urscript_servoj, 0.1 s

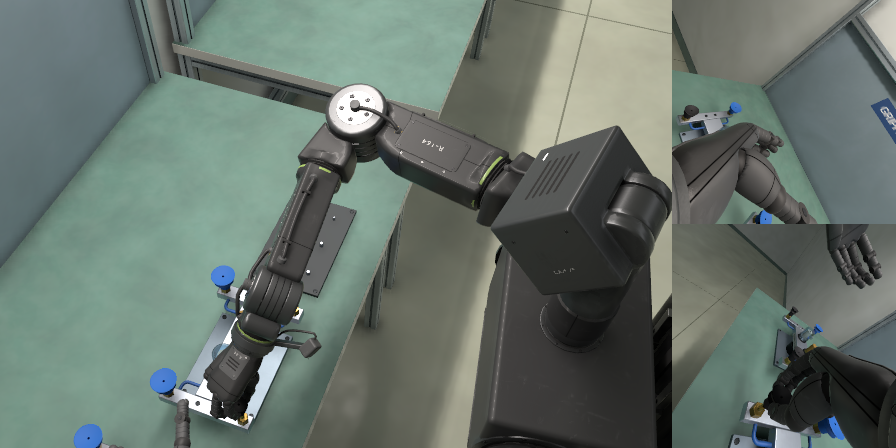R joints 92 27 -107 110 64 -38 33, 454 51 944, 2 4 -100, 45 89 4, 14, tips 13 26 104, 20 51 106, 5 53 104, -9 35 47, -18 35 43. L joints 19 55 -15 142 27 -62 149, 501 180 1135, 63 -77 -6, -69 -60 41, 81, tips 13 10 103, 18 -89 104, 3 -89 105, -11 -90 102, -24 -88 86. Torso joints 740. Base. Camera 219 430 1942, 14 -59 -79, -97 -24 1
servoj([1.6011, 0.4640, -1.8742, 1.9218, 1.1228, -0.6688, 0.5814]) # right
rq_move(212) # right
set_thumb([0.013, 0.026, 0.104]) # right
set_index([0.020, 0.051, 0.106]) # right
set_middle([0.005, 0.053, 0.104]) # right
set_ring([-0.009, 0.035, 0.047]) # right
set_little([-0.018, 0.035, 0.043]) # right
servoj([0.3342, 0.9598, -0.2620, 2.4758, 0.4680, -1.0837, 2.6033]) # left
rq_move(0) # left
set_thumb([0.013, 0.010, 0.103]) # left
set_index([0.018, -0.089, 0.104]) # left
set_middle([0.003, -0.089, 0.105]) # left
set_ring([-0.011, -0.090, 0.102]) # left
set_little([-0.024, -0.088, 0.086]) # left
set_torso([0.740])
set_base([0.000, 0.000, 0.0000])

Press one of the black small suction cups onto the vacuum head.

servoj([1.5913, 0.4773, -1.8739, 1.9153, 1.1440, -0.6410, 0.5605]) # right
rq_move(255) # right
set_thumb([0.014, 0.034, 0.102]) # right
set_index([0.019, 0.044, 0.104]) # right
set_middle([0.005, 0.050, 0.103]) # right
set_ring([-0.009, 0.036, 0.047]) # right
set_base([0.000, 0.000, -0.0002])
